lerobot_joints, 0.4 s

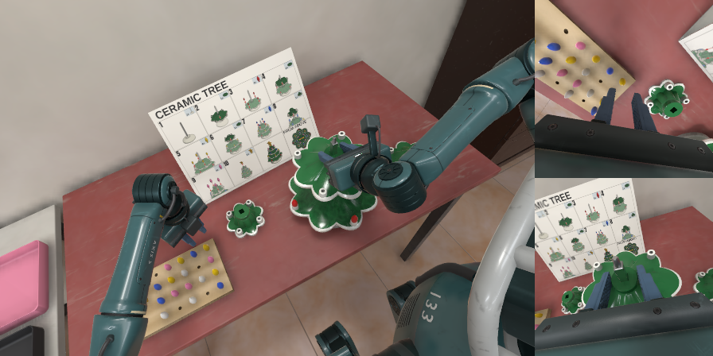R joints 117 15 -92 121 -121 99 107, 446 -2 1023, 85 -4 -52, -5 -100 0, 42. L joints 105 60 -97 90 -82 96 60, 485 353 904, 0 0 -100, 50 -87 0, 28. Torso joints 258. Base. Camera 128 231 1518, 56 -13 -82, -43 -89 -15
{"right_j1.pos": 117.0, "right_j2.pos": 14.6, "right_j3.pos": -92.3, "right_j4.pos": 120.9, "right_j5.pos": -120.8, "right_j6.pos": 98.8, "right_j7.pos": 106.7, "right_grip.pos": 38, "left_j1.pos": 105.3, "left_j2.pos": 59.7, "left_j3.pos": -96.9, "left_j4.pos": 90.2, "left_j5.pos": -82.3, "left_j6.pos": 96.3, "left_j7.pos": 60.2, "left_grip.pos": 25, "t1.pos": 258.3, "forward.pos": 0.0, "left.pos": 0.0, "turn_left.pos": 0.0}

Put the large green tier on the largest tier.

{"right_j1.pos": 114.6, "right_j2.pos": 13.7, "right_j3.pos": -96.5, "right_j4.pos": 122.8, "right_j5.pos": -124.7, "right_j6.pos": 98.1, "right_j7.pos": 110.7, "right_grip.pos": 29, "left_j1.pos": 105.3, "left_j2.pos": 59.8, "left_j3.pos": -96.9, "left_j4.pos": 90.3, "left_j5.pos": -82.3, "left_j6.pos": 96.2, "left_j7.pos": 60.3, "left_grip.pos": 25, "t1.pos": 259.0, "forward.pos": 0.0, "left.pos": 0.0, "turn_left.pos": 0.0}
